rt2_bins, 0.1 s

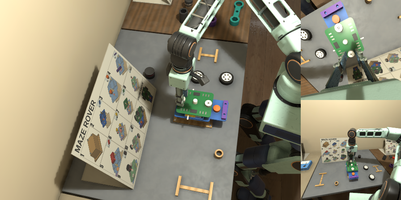R 386 166 116, 0 0 -100, -6 100 0, 33. Base. Camera 148 757 1140, 28 -44 -85, -90 -42 -8

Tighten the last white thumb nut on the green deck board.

0 128 128 128 128 128 128 218 128 128 128
